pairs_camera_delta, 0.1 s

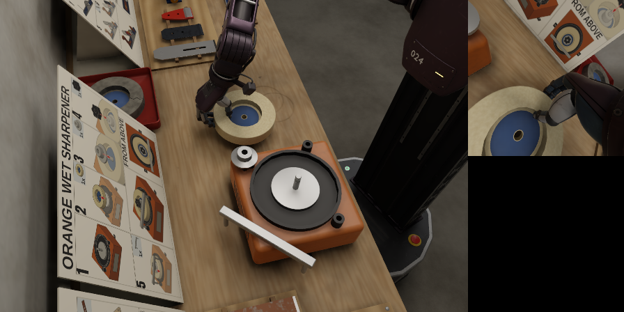R -34 -90 993, 28 46 84, -91 41 7, 28, tips 15 18 105, 19 59 106, 3 59 105, -10 53 102, -23 54 92. Base. Camera 1676, 2 -57 -82

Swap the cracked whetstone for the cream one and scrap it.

position x=-1 y=-3 z=-4 rotation rx=+0.3 ry=+0.8 rz=-0.5 grip=-15 thumb thumb_x=+0 thumb_y=+27 thumb_z=-10 index index_x=-2 index_y=-17 index_z=-6 middle middle_x=+1 middle_y=-9 middle_z=-3 ring ring_x=+0 ring_y=-4 ring_z=-1 little little_x=+0 little_y=+1 little_z=+0 | base forward=+0 left=+0 turn_left=+0.0
